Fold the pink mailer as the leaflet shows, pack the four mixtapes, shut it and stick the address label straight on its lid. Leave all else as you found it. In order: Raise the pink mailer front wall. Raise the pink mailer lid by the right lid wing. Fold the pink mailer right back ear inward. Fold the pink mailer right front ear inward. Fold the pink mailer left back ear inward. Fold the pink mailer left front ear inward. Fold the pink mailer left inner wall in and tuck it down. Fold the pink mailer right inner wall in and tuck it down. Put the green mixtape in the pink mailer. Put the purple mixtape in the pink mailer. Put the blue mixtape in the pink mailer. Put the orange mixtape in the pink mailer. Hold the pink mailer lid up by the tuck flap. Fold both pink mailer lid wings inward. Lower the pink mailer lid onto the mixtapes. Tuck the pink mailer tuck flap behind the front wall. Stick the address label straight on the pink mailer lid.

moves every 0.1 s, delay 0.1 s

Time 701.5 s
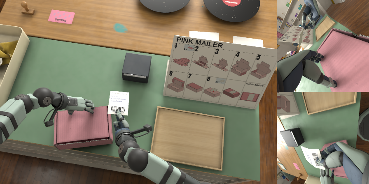C567 R486731324466507594502600493000t513532604i520542605m505541606r492536548e552699248 L446753332501600501401501487074t509504604i517418605m504417605r490417602e392674276

L498503492t500499500i500499500
L499503491t502499501
L499503490
L499502490t503500500m501503501
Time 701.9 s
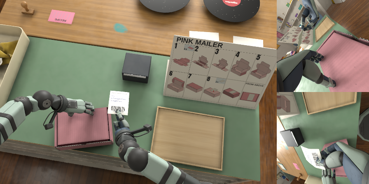C567 R486731324466507594502600493000t513532604i520542605m505541606r492536548e552699248 L446753330501600501401502486074t509503605i517417605m503417605r490417602e392671274

Rt499508497m500497498 L499502491t503500500
L499500493t503500500m501502501
L499497494t502501500
L499493494m501501501
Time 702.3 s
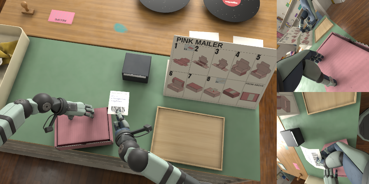C567 R486731324466507594502600493000t512532604i520542605m506541606r492536548e552699248 L446753327501600501401501486073t512503605i517417605m503419606r490417602e392669273

R499499499 L499489495m501499500
L499489496m500498499
L499492498m499498499
L499495499m499498499
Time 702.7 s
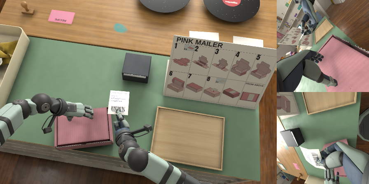C567 R486731324466507594502600493000t512532604i520542605m506541605r492536548e552699248 L446749325500600500401500487074t513504605i517417605m504418606r490417602e392667271

hold
hold
hold
L500498490500502500500
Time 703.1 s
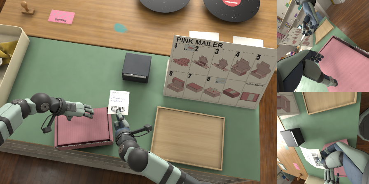C567 R486731324466507594502600493000t512532604i520542605m506541605r492536548e552699248 L446749325500600500401500487075t513504605i517417605m503417605r490417602e392667271

L501498481500504500500
L503497471501507500500
L504497465501509500500
L504498464500509500500
